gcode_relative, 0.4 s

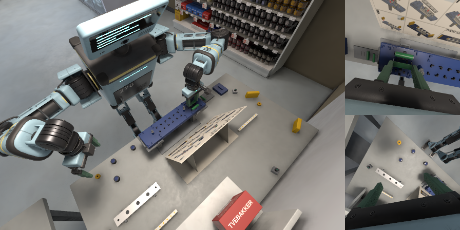R 426 -360 314, -1 0 -100, -78 62 1, 110. L 411 185 191, 1 1 -100, 0 -100 -1, 49. Base. Camera 798 -219 887, -47 31 -83, 64 77 -7

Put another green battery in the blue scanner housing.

T2 G91 G1 X3.2 Y0.7 Z-7.8 A0.0 B0.0 C0.0 S38.8
